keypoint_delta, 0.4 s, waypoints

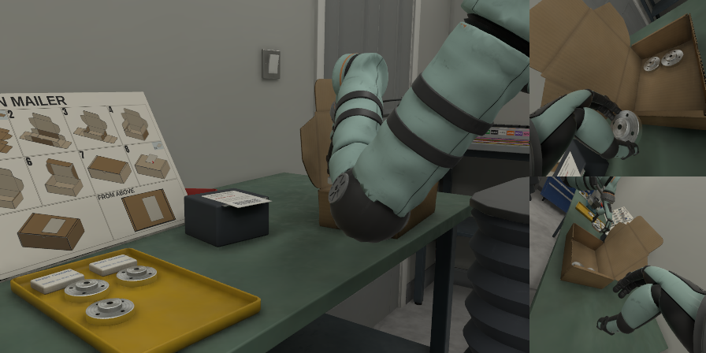R 443 109 1205, -20 98 -6, -93 -21 -29, 44, tips 13 11 105, 18 68 105, 4 67 105. L 145 163 909, 0 100 -1, 20 -1 -98, 48, tips 12 -9 104, 18 -70 105, 3 -69 105. Base. Camera 276, 0 18 98, 100 0 0

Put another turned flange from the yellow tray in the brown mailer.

R500500500495499498504501501t500500500i501500500m500500500 L563514616498500517504499488t504465491i499524495m501513497
